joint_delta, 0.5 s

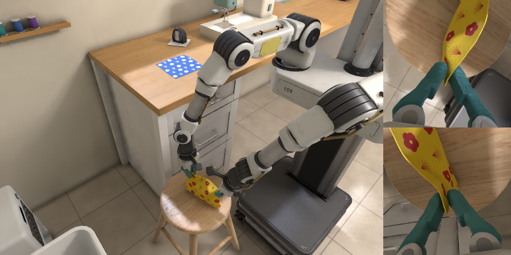R joints 8 81 -9 77 40 29 42, 466 -251 570, -1 17 -98, 100 4 0, 1. L joints -14 88 22 75 -13 4 -47, 442 -119 569, 13 -40 -91, -95 -31 0, 1. Torso joints 582. Camera 846 219 1332, -48 -58 -66, -77 64 -1

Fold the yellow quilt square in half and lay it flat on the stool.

R477638467282487571583499 L517636550291470591441499
